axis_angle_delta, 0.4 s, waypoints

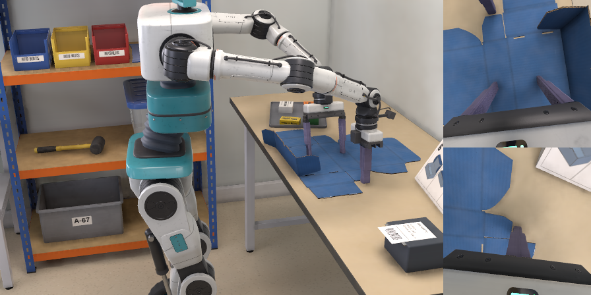R 599 -162 13, 2 -11 -99, 13 -98 11, 0. L 527 49 17, 3 -26 -97, -99 -13 0, 108. Base. Camera 27 -1814 857, 7 92 -40, 100 -9 -2

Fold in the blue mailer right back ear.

right position: 0.1 1.0 0.8; rotation: 0.85 0.49 0.18 0.3
left position: -0.2 0.0 -1.2; rotation: 0.03 0.12 -0.99 0.4; gripper: 10.9
base: 0.0 0.0 0.0
